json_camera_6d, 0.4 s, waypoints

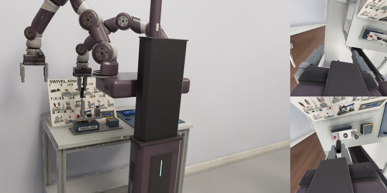R -360 -45 1429, -7 97 22, 86 -6 51, 19. L -549 -84 1242, -7 97 22, 85 -5 52, 94. Base. Camera 551, 7 -97 -23
{"right": {"position": [-0.360, -0.045, 1.429], "rotation": [-0.508, -0.229, 0.830, 0.859, -0.055, 0.510], "gripper": 0.019}, "left": {"position": [-0.549, -0.084, 1.242], "rotation": [-0.514, -0.228, 0.827, 0.855, -0.055, 0.516], "gripper": 0.094}, "base": [0.000, 0.000, 0.000]}

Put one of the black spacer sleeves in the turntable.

{"right": {"position": [-0.361, -0.035, 1.430], "rotation": [-0.508, -0.228, 0.831, 0.859, -0.057, 0.509], "gripper": 0.014}, "left": {"position": [-0.549, -0.084, 1.242], "rotation": [-0.514, -0.228, 0.827, 0.855, -0.055, 0.516], "gripper": 0.094}, "base": [0.000, 0.000, 0.000]}
